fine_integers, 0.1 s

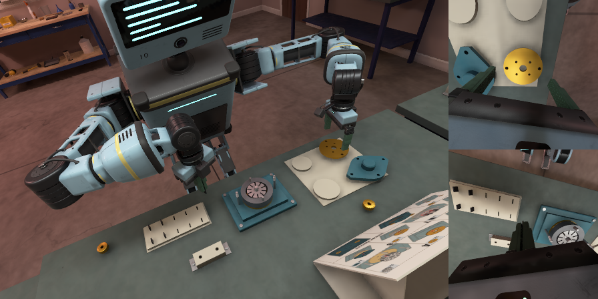R 401 -76 128, 0 0 -100, -43 90 0, 2. L 384 421 78, 0 0 -100, -98 22 0, 110. Base. Camera 883 -104 676, -72 18 -67, 37 91 -16
40143,-7615,12813,6970,-30586,9,192,38383,42090,7818,19655,-24503,15,11000,0,0,0

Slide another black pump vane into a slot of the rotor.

40906,-3832,13413,9218,-29986,14,0,38400,42060,7839,19659,-24507,40,11000,1,1,0
